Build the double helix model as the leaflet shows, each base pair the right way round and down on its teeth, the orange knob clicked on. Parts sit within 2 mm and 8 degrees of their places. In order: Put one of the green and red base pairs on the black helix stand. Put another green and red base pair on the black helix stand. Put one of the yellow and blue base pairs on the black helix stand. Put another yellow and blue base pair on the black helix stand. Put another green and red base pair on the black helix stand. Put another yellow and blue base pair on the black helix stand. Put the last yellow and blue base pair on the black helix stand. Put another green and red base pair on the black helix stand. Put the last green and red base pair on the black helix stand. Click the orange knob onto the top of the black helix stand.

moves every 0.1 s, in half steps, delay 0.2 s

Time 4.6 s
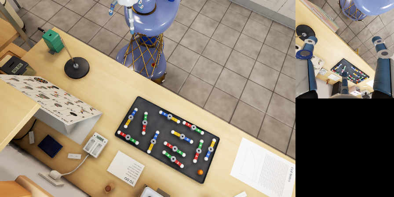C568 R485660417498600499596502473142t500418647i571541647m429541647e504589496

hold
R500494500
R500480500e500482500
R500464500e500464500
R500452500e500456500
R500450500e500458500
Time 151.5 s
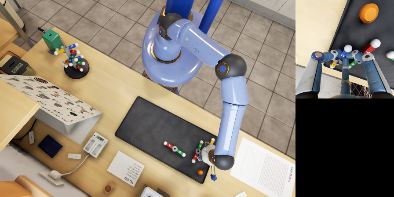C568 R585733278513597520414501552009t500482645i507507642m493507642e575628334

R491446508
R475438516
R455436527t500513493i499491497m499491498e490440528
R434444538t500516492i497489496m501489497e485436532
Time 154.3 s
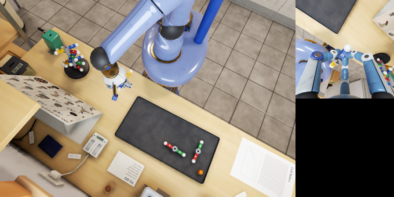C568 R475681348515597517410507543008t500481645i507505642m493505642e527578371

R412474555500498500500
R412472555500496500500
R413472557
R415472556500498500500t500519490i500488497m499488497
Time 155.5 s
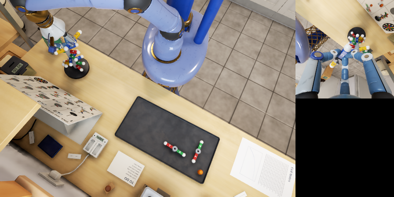C568 R419662383516597517408509537009t500481644i507505642m493505642e488594369

R454492528
R470502517
R484508508t500515492i504491499m496491499
R494506502
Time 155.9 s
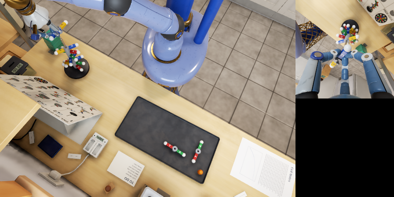C568 R406660391515597517407508537009t500481644i507505642m492505642e478600373

R498502501t500517491
Rt500519490
hold
hold
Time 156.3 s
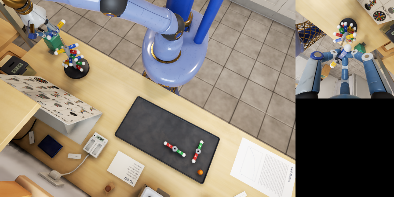C568 R405661392515597517407508537009t500481644i508506642m492506642e477601373

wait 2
R504506495502498499500
R506512491504496499500
R506518487507496500500
R506520487507496500500
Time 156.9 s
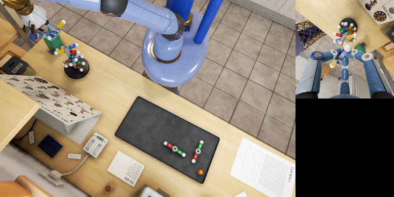C568 R405662391515597518407507536010t500482644i508506642m492506642e478601372

R504522492
R502520496
R502520499
R499518498
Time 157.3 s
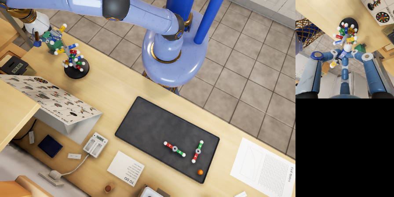C568 R406667389515597522406506534010t500482644i508506642m492506642e479601369

R499514498
R499514498
R499512498
R499508498
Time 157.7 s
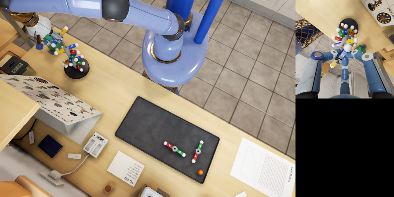C568 R406671389515597522406506534010t500482644i508506642m492506642e479602369

R501506502
R502506503
R501508504
R499508503
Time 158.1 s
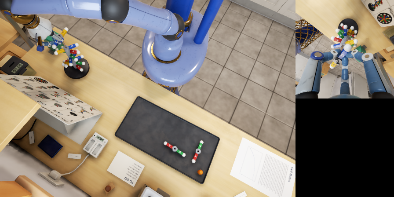C568 R406672389515597522406506534010t500482644i508506642m492506642e479603368

R501506502
hold
hold
Ri501489497m498490498
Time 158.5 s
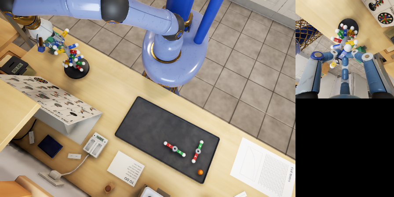C568 R406674389514597522406506534010t500482644i508506642m492506642e478603368

Rt500521488i498488496m500488497
Rt500522487i496487494m502487495
Ri496486494m503486495
Rt500520488
R501502502m502486495
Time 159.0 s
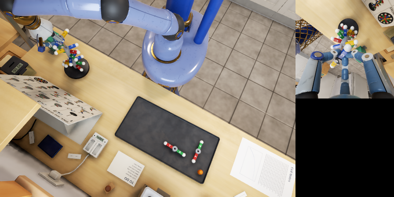C568 R406674389514597522406506534009t500482644i507506642m492506642e478603368

R501510502
R500520500
R500536500i498487495m501486495e497512488
R500548500e495516484
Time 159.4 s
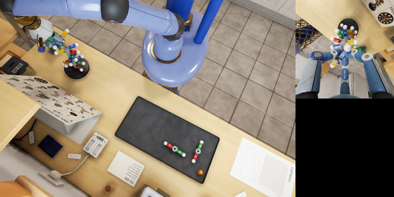C568 R406675389514597522406506534009t500481644i508505642m493506642e478603368

R502546499
R500534500
R500524500
R500516500t500515493i503491499m496491499
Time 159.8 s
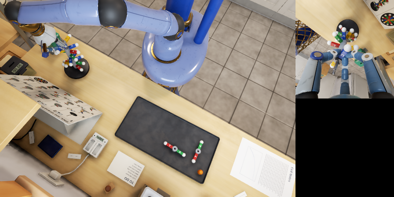C568 R406684389515596522406507534009t500481644i507505642m492506642e477606366

R501508502
R501504502t500511495i500497500m499497500
R500502500t500504498i500498499m499498500
Rt500500499i500500499m499500500
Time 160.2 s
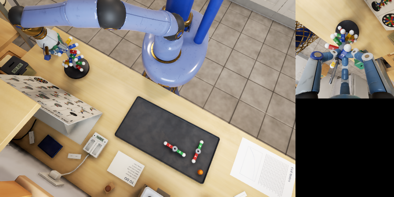C568 R406687389515597522406506534010t500481645i508506642m492506642e476607365

R498500501t500499500i501500500
Rt500499500i502500500m498501500
hold
Rm498500500
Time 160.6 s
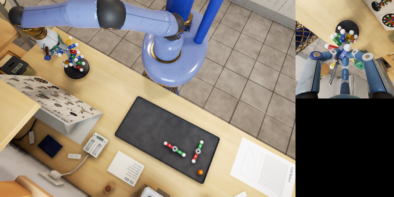C568 R406687389515597522406506534012t500479645i508507642m492507642e476607365

hold
Ri501500500
Rt500500499
hold
hold
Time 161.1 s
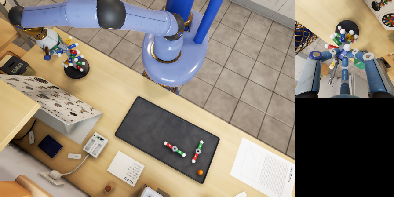C568 R406687389515597522406506534015t500478645i510507642m490507642e476607365

R499492498
R499486498
R498482497
R499478496t500501500
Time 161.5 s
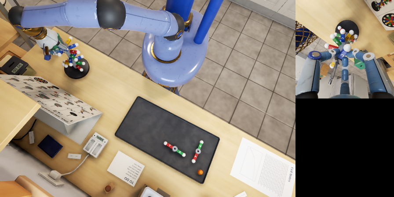C568 R406686389514597522406506534015t500478644i510507642m490507642e476607366

R501470487t500500501i502500501m498501501
R504462476t500498502i507503503m493504503
R515462457i509504504m491505504
R528468436t500498501i508504503m492504503
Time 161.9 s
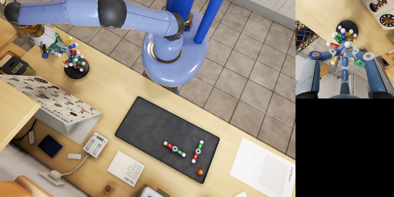C568 R406681387514597522406506534016t500478645i511507643m489507643e478605366

R538478420i505503502m495502502
R546488413500502500500t500499501i503502501m497501501
R556498413
R566504418
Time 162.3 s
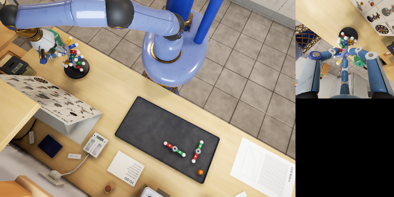C568 R412675373514597522406506534031t500476646i520512646m480512646e486601360

R574510427500502500500i501500500
R580516433e566480473
R585520437500502500500
R588520440
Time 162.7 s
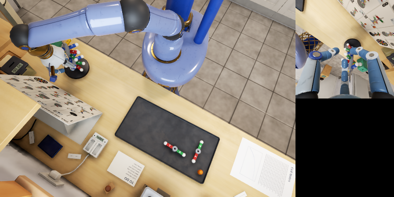C568 R426676356514597522407505536033t500475647i521512647m479512646e499597354

R587522447
R590526451500502500500
R589526453
R589526453499502498500
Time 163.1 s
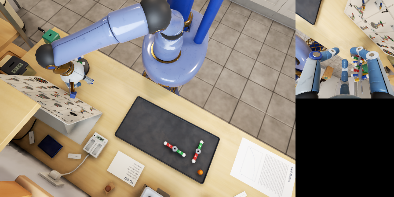C568 R445681344513597522407504536033t500475647i521512647m479512646e513592352

R591526452499502498500
R592528451500502500500e556496494
R594526450500502500500
R590526451500502500500
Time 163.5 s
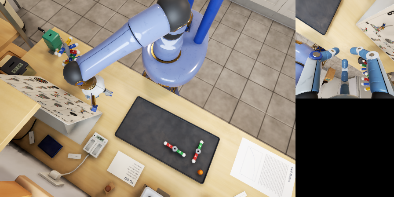C568 R465687333513597521407504538033t500475647i521512647m479512646e525590351

R590526451
R591528450500502500500
R592528451
R592528451
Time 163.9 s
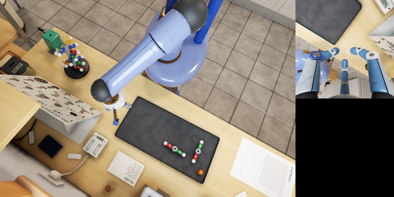C568 R484693323513597522408503539033t500475647i521512647m479512646e535590350

R592526454498502501500
R591524452
R592524451499502498500e546520486
R594526450499502498500
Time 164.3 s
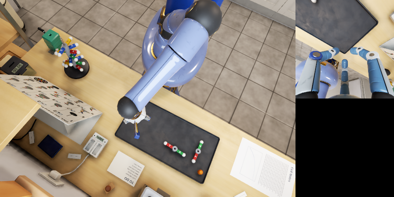C568 R504699312512597521408502540033t500475647i521512647m479512646e544593348

R592526451500502500500
R589526453
R586528453498502501500
R587528450
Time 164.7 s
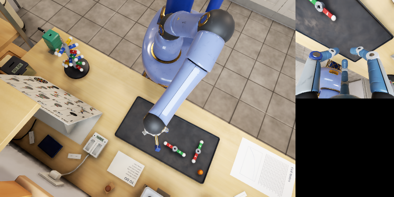C568 R524704301512597522409502541033t500475647i521512647m479512646e554599345

R590526451499502498500
R588526452499502498500
R590526451
R590528448498502501500
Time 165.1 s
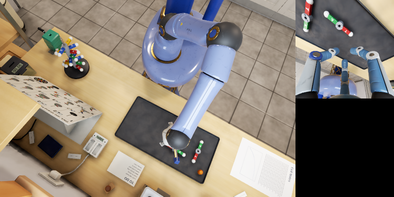C568 R543710291511597522409501542033t500475647i521512647m479512646e562606341

R587530450
R582532453
R567532463e525550484
R547534474
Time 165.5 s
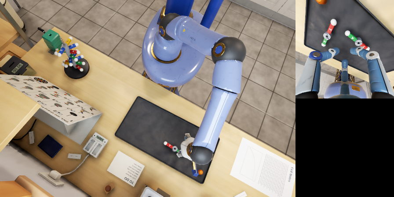C568 R562717280511597522410500543033t500475647i521512647m479512646e568617336

R526530485
R510524493
R502512499
hold
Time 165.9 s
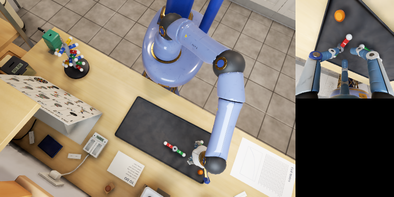C568 R571724275511597521410501543033t500475647i521512647m479512646e571625334

hold
hold
hold
R497504499500502500500
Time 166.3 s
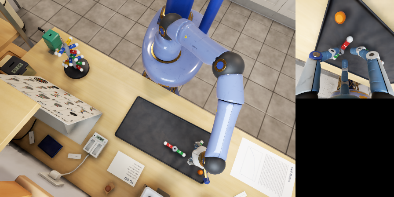C568 R571724275511597521410501543033t500475647i521512647m479512646e571625334

R494510499500506500500
R493516497500510500500
R496522498500512500500
R497526499
R500528500
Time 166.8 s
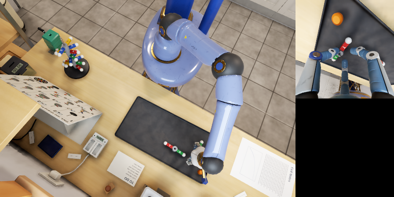C568 R570727275512597520412501548033t500475647i521512647m479512646e570627333

R500522500
R500514500t500503500i497499500m502499500
R500508500t500505500i496498500m504498500
R500504500t500505500i496497500
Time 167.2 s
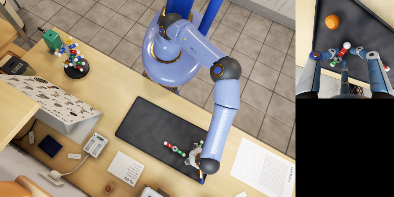C568 R570732275513597520413501550033t500476647i521512647m479512647e570629331

Rt500503499i497498499m503498499
Rt500509496i488493494m512493494
Rt500517492i479488488m520488488
Rt500514493i484490490m516490490
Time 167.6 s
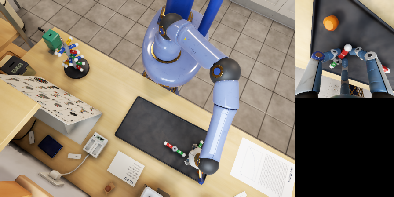C568 R570733275513597520413501550023t500481646i517510646m483510646e570630331

Rt500514493i492491495m508492495
Rt500515493i496492497m504492497
Ri496491497m504491497
Rm504490496
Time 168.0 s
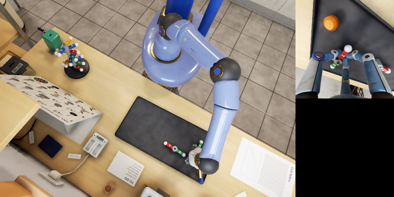C568 R570733275513597520413501549009t500483645i507508642m493508642e570630331

hold
Rt500515492i496490496m503489496
hold
Rt500516492i497489496
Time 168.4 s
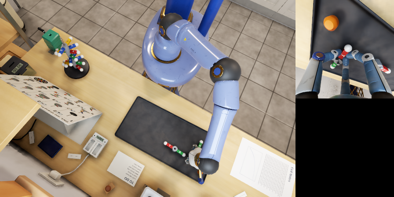C568 R570733275513597520413501549009t500483646i507507643m493507642e570630331

R500498500
R501490502m502489496
R499478503
R498462504t500517491i498489497m501488497
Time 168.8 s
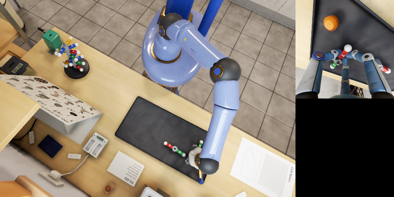C568 R570733275513597520413501549009t500482646i507507643m493507642e570629331

R492448505
R475436516t500518490i499489496
R456434531500498500500
R438442543500496500500t500520489i498488495m502487495
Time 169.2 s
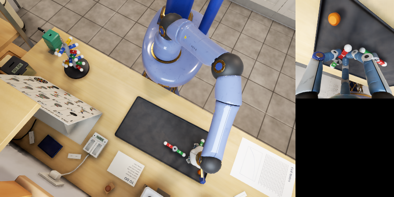C568 R569724276513597520413501549009t500482646i507507643m493507643e570621335

R424452552502492499500t500522488i496487495m504486494e481442529
R417462557502490499500t500523487i494486493m506484492
R417470557500488500500t500522487i493485492m507484491
R416470558501488502500
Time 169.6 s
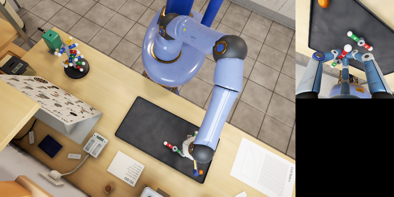C568 R555712285513597520411503546009t500482646i507507643m493507643e565608341

R415468560503486501500i494485493m506483492
R415468560503486501500
R415470560500486500500
R414470562500486500500
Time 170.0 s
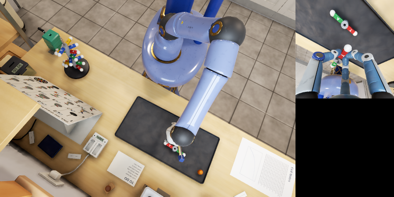C568 R538706298511597520407503538008t500482646i507506642m493506643e558597347

R413470564502486499500i496485494m505483492
R414470562503486501500
R414470559501486502500
R413468557500488500500i497485494m504483493
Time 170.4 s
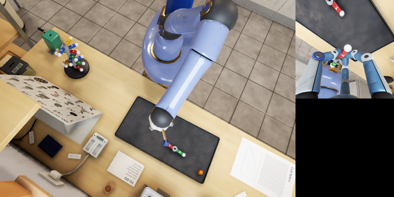C568 R520700311510597521404504528008t500482646i507506643m493506643e549589354

R413468557502488499500e468480524
R413468557503486501500
R415470556501486502500
R413468557500486500500
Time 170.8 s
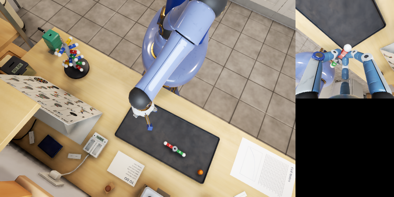C568 R501693324509597521402505519008t500482646i507506643m493506643e541584360

R413466557500486500500
R416466558503486501500
R416464558503486501500
R414466559500486500500t500524486m503484493
